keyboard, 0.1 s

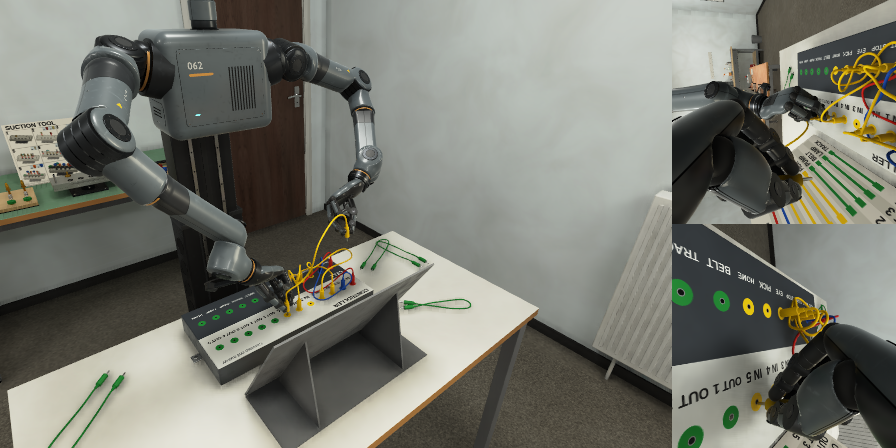R -122 672 832, 53 83 -17, 27 3 96, 3, tips 16 34 124, 24 52 124, 6 55 125, -14 42 56. L 35 517 956, 18 67 -72, 97 0 24, 5, tips 16 -33 124, 24 -53 125, 6 -55 125, -13 -42 57. Base. Camera 763, 1 46 89, 100 -2 0

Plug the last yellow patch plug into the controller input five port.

R> f1 x3 L> x5
